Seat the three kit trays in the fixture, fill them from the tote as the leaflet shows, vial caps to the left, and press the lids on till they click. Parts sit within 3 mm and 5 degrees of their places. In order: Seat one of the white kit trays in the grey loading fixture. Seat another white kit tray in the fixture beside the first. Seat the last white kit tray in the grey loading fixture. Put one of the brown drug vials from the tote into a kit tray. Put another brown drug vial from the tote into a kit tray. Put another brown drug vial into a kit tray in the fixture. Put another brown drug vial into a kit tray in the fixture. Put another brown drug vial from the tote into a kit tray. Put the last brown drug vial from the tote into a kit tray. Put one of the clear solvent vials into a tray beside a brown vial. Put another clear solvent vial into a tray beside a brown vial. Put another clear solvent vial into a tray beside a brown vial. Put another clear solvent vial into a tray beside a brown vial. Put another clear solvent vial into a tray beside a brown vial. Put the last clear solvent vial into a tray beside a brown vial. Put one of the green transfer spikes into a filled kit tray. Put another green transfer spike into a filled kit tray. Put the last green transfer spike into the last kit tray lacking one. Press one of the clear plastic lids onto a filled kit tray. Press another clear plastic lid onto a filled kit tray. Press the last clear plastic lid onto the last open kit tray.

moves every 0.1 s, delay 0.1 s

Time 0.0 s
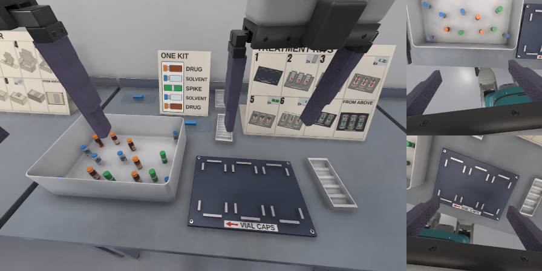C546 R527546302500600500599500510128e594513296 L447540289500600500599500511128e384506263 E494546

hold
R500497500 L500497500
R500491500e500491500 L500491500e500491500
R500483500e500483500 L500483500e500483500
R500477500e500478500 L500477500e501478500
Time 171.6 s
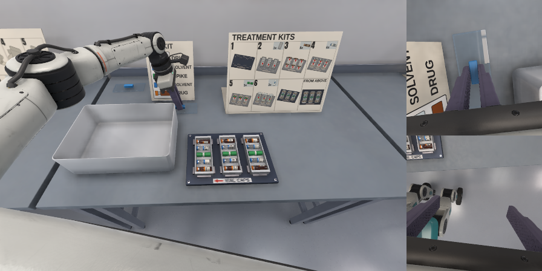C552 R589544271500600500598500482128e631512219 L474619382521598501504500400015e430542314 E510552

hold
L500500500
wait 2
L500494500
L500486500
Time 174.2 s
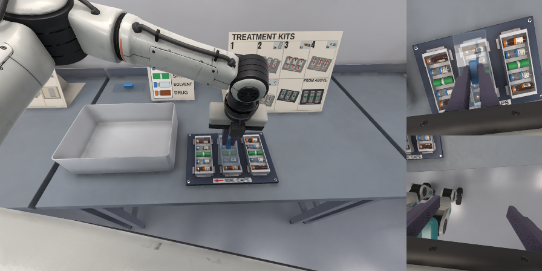C552 R589544271500600500598500482128e631512219 L519605324501598521600500494015e447520313 E510552

L501507498e503502500
L500502500e501500500
Le499499500
hold
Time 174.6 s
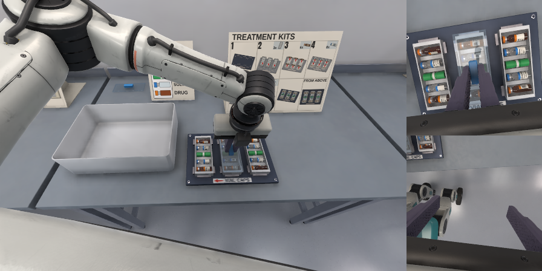C552 R589544271500600500598500482128e631512219 L521610321499598521600500502015e450521313 E510552

hold
L500501500
L500502500500499500500
L500503500
L500504500
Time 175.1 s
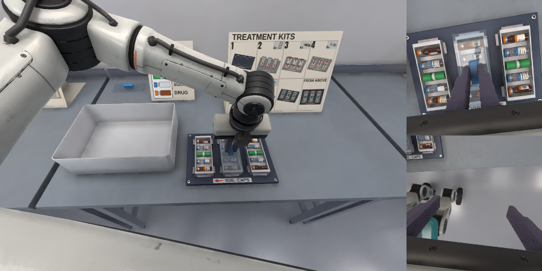C552 R589544271500600500598500482128e631512219 L521610321499598521600500502015e451521313 E510552

L500505500
L500505500
L500505500
L500506500
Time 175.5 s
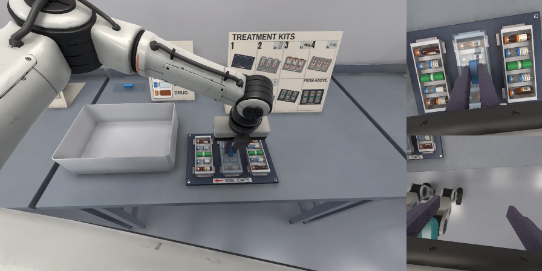C552 R589544271500600500598500482128e631512219 L521612321499598521600500503015e451522313 E510552

L500507500
L500508500
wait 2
L500505500
L500502500
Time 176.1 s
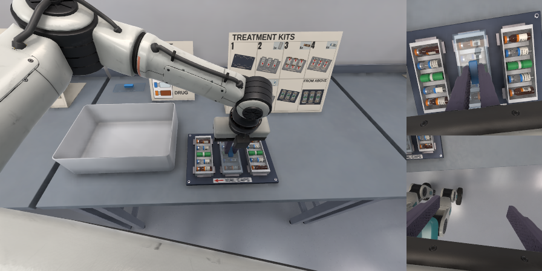C552 R589544271500600500598500482128e631512219 L522613321499598521600500503015e451523313 E510552

L500499500
L500496500
hold
hold
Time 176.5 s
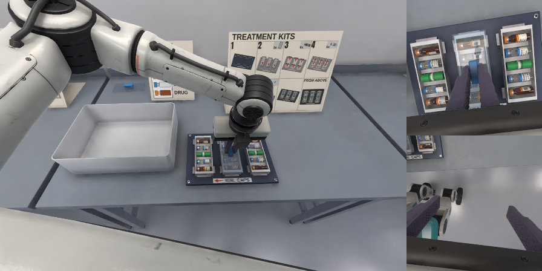C552 R589544271500600500598500482128e631512219 L521612321499598521600500503015e451522313 E510552

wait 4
L499499500
hold
hold
hold
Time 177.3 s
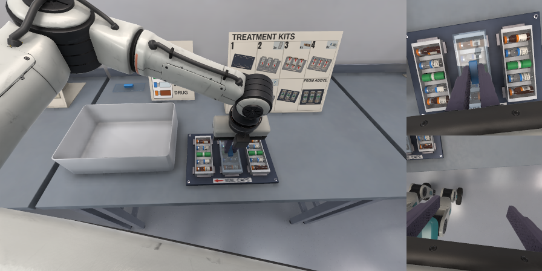C552 R589544271500600500598500482128e631512219 L521611321499598521600500503015e450522313 E510552

L500502499
L500503499
hold
L500501500500500500515
L500501500500500500511
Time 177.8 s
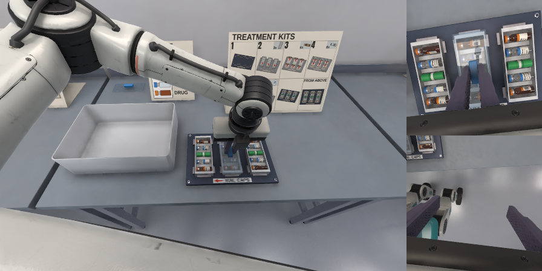C552 R589544271500600500598500482128e631512219 L521612321499598521600500503015e450522313 E510552

hold
hold
hold
hold
L499494500
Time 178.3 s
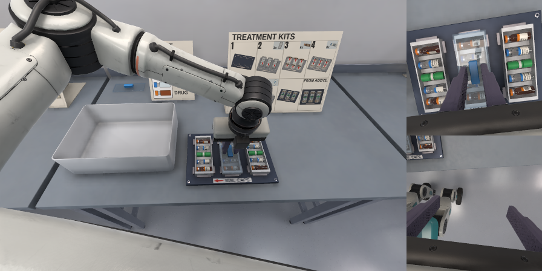C552 R589544271500600500598500482128e631512219 L521612321499598521600500503026e451523313 E510552

L498487501
L489479506499496500500
L478473512498491500500
L465473519498486499500e467482498
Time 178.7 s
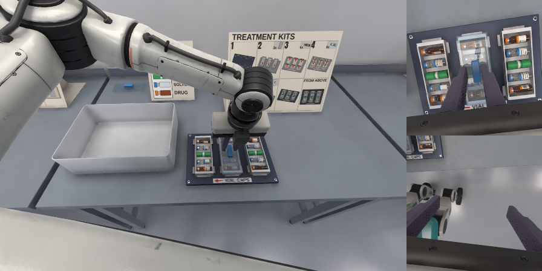C552 R589544271500600500598500482128e631512219 L519607322499598520600500505026e448520313 E510552

L456476524498482499500
L452479527497480500500
L450482527497479500506
L449486528497479499500
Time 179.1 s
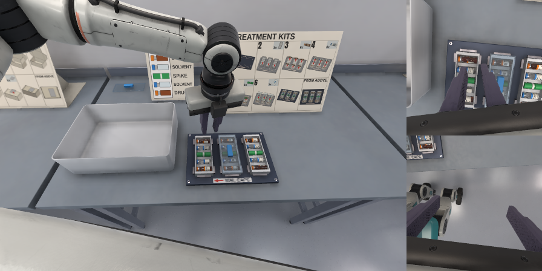C552 R589544271500600500598500482128e631512219 L504597331496598517596499526026e431514312 E510552

L449488528497479499500e464497491
L448490529498479499500e467498490
L448491529498479499500e471502491
L449494528498479499500e474504491
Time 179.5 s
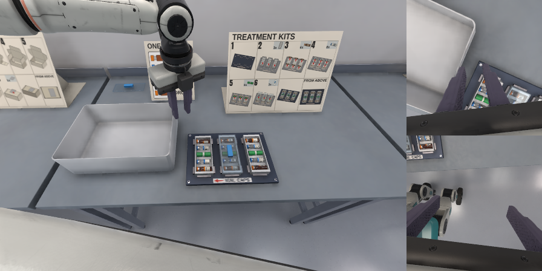C552 R589544271500600500598500482128e631512219 L479590345494599510581499559032e415514308 E510552

L449496528498479499500e478503491
L448498529498479498500e481504492
L448500529499479498500
L448504528499479498500
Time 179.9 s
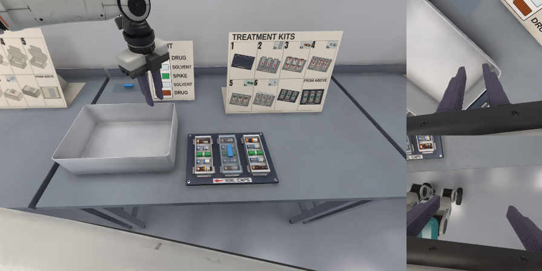C552 R589544271500600500598500482128e631512219 L456588357494600504558500582032e404515304 E510552

L449507529499479498500
L450511528499479498500
L451516527500480498500e500511503
L455525526500482498500e504515504
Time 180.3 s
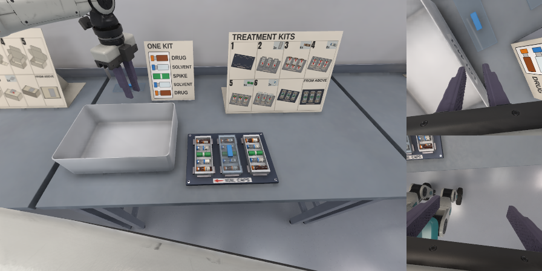C552 R589544271500600500598500482128e631512219 L433591370498600500528501596032e400520303 E510552

L461533523501484499500e508520509
L474539516501489500500e508521507
L486539509501494500500e507520506
L495530505
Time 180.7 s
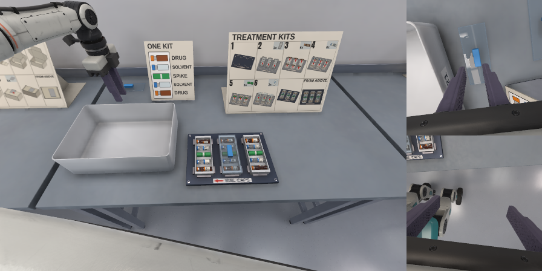C552 R589544271500600500598500482128e631512219 L417602378500600499506501600032e403528306 E510552

L499518502
L501508500
hold
hold
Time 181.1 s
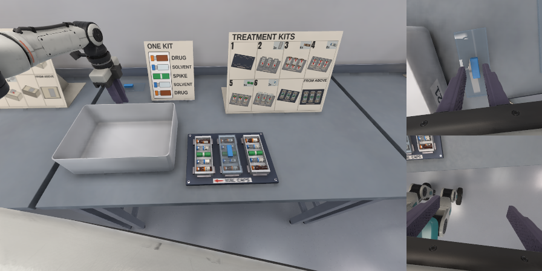C552 R589544271500600500598500482128e631512219 L415614380500600500503500600032e404533307 E510552

L501506501
L501512500
L501514499
L500512500500500500475
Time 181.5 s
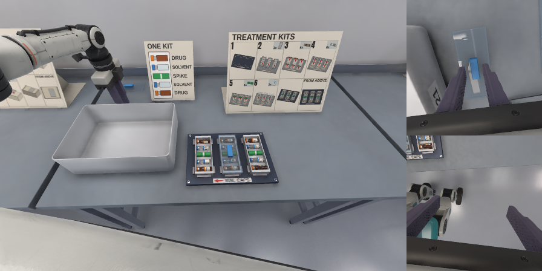C552 R589544271500600500598500482128e631512219 L415616380500600500503500600032e405534307 E510552

L500507501
L501503501
hold
hold
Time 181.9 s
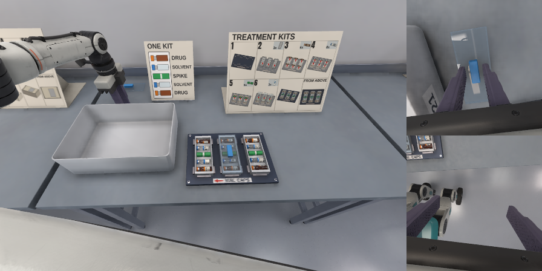C552 R589544271500600500598500482128e631512219 L415620380500600500503500600032e406536307 E510552

hold
hold
hold
L499494500
L499486500
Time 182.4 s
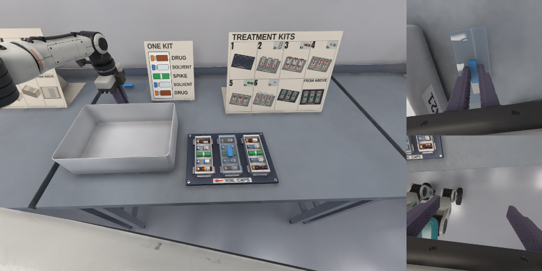C552 R589544271500600500598500482128e631512219 L415620380500600500503500600015e406536307 E510552

L500473500
L501462499
L505452497500502500500e495475496
L511448492500505500500e493472494
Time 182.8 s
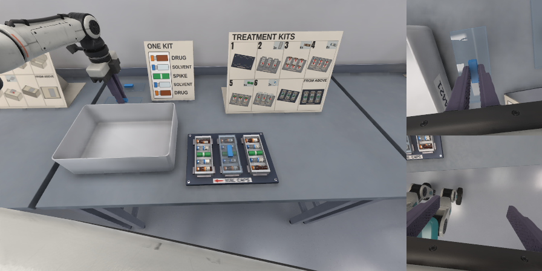C552 R589544271500600500598500482128e631512219 L415606380500600500503500600015e404531306 E510552

L523454483499512500500e490475490
L536465474499518500500e489479490
L543475469499522500500e490484490
L546481467499524500500e494488493
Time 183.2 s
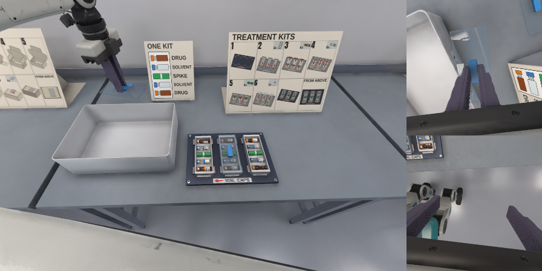C552 R589544271500600500598500482128e631512219 L427588372500600501524499597015e399520302 E510552

L547487466499524500500e498491496
L548491465499525499500e502492499
L549494465499525499500
L550497465499525499500
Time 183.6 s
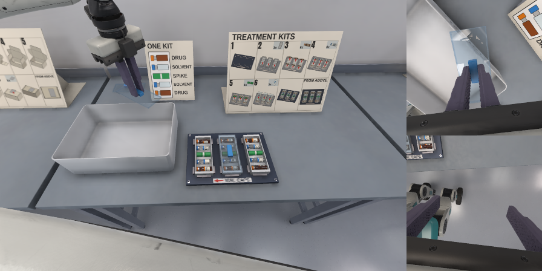C552 R589544271500600500598500482128e631512219 L448582357500600501558499581015e397515300 E510552

L550501465499525500500
L549504465499525500500e518496509
L549507466499525499500e522497511
L548511467499525499500e525499512
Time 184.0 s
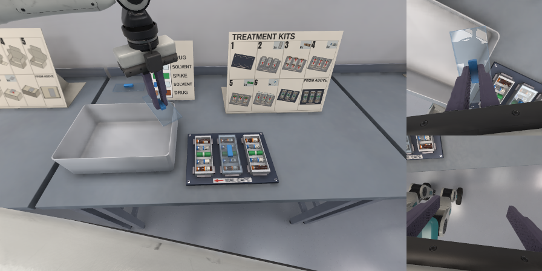C552 R589544271500600500598500482128e631512219 L469582341499600501584500554015e403513303 E510552

L547517467499524500500e528502513
L545522468500523500500e530506513
L541529471500521499500e529510512
L535536474499518499500
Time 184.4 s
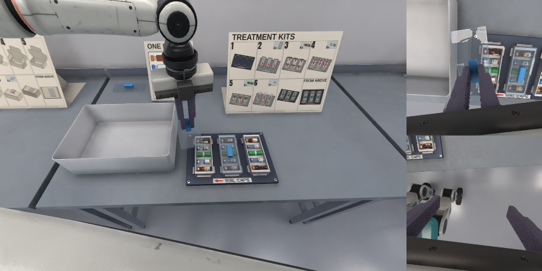C552 R589544271500600500598500482128e631512219 L490591327499600500598501520015e416514308 E510552

L525539482499513499500
L515538490500508499500
L507529496
L502517499
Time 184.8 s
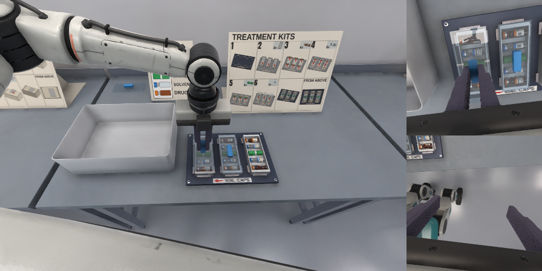C552 R589544271500600500598500482128e631512219 L499606320500600499600500503015e426522313 E510552

L500508500
hold
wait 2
L499501500500501500500
L499503500
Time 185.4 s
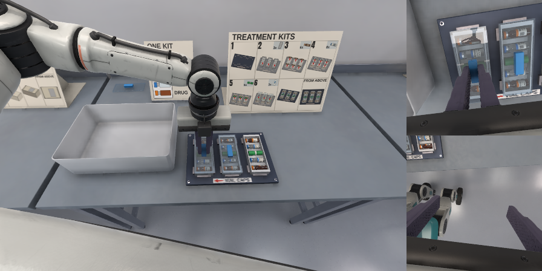C552 R589544271500600500598500482128e631512219 L500610320500600500600500503015e427524313 E510552

L499505500
L500505500
L500505501
L500506501
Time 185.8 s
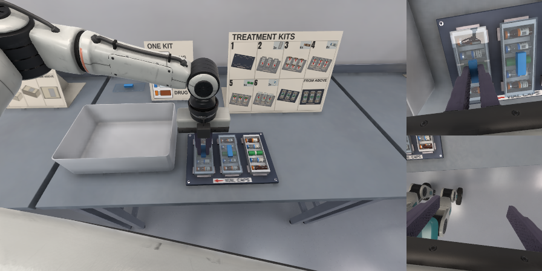C552 R589544271500600500598500482128e631512219 L499612319500600500600500502015e427525313 E510552

L500506500
L500507500
L500508500
hold
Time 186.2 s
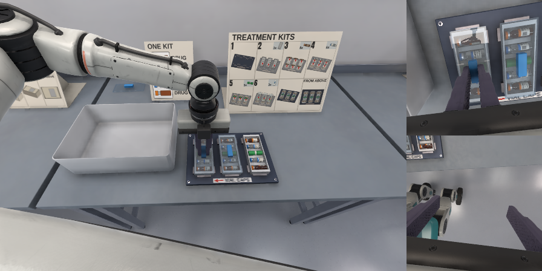C552 R589544271500600500598500482128e631512219 L499613320500600500600500502015e427526314 E510552

hold
L500505500
L500502500
L500499500e502496500
L500496500
L500496500
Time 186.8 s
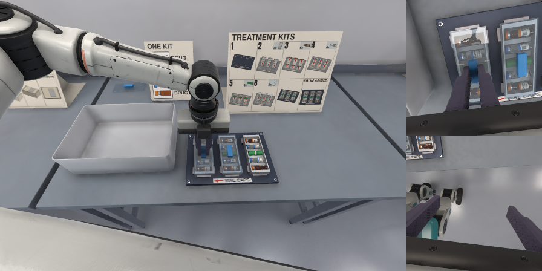C552 R589545271500600500598500482128e631512219 L499613320500600500600500502015e427526313 E510552

hold
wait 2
L500501500
L500502500
L500502500
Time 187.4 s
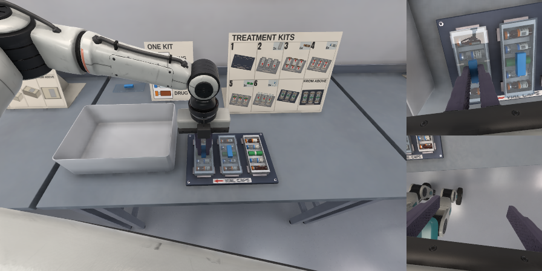C552 R589545271500600500598500482128e631512219 L499613320500600500600500502015e427525313 E510552

L500502500500500500515
L500501500500500500511
hold
L500500500
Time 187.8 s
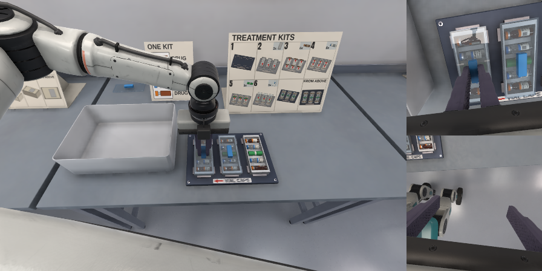C552 R589545271500600500598500482128e631512219 L499614320500600500600500502015e427526313 E510552

hold
hold
hold
hold
L500494500
